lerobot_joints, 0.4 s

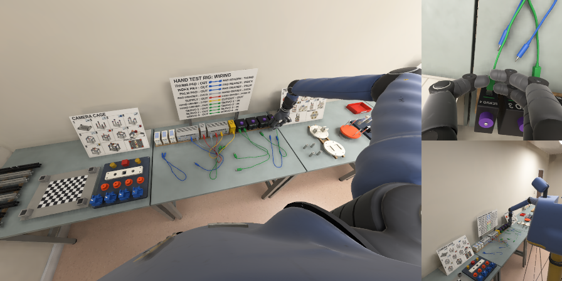R joints 85 57 -119 68 -56 8 8, 782 -689 45, 3 1 -100, -10 99 0, 3, tips 0 -16 159, 15 5 157, -15 14 160. Torso joints 866. Base. Head -12 52. Camera 131 -26 875, 60 -12 -79, -21 -98 -1
{"j1.pos": 85.0, "j2.pos": 57.4, "j3.pos": -118.6, "j4.pos": 68.4, "j5.pos": -56.5, "j6.pos": 8.5, "j7.pos": 8.5, "grip.pos": 2, "thumb_x.pos": 0.0, "thumb_y.pos": -15.7, "thumb_z.pos": 159.5, "index_x.pos": 15.2, "index_y.pos": 5.3, "index_z.pos": 157.3, "middle_x.pos": -15.2, "middle_y.pos": 13.9, "middle_z.pos": 160.5, "t1.pos": 866.4, "forward.pos": 0.0, "left.pos": 0.0, "turn_left.pos": 0.0, "pan.pos": -11.9, "tilt.pos": 52.0}

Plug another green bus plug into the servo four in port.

{"j1.pos": 84.9, "j2.pos": 57.1, "j3.pos": -118.5, "j4.pos": 67.8, "j5.pos": -56.6, "j6.pos": 8.7, "j7.pos": 8.3, "grip.pos": 0, "thumb_x.pos": 0.0, "thumb_y.pos": -9.3, "thumb_z.pos": 155.6, "index_x.pos": 15.2, "index_y.pos": 5.1, "index_z.pos": 157.4, "middle_x.pos": -15.2, "middle_y.pos": 4.1, "middle_z.pos": 154.8, "t1.pos": 866.4, "forward.pos": 0.0, "left.pos": 0.0, "turn_left.pos": 0.0, "pan.pos": -11.9, "tilt.pos": 52.0}
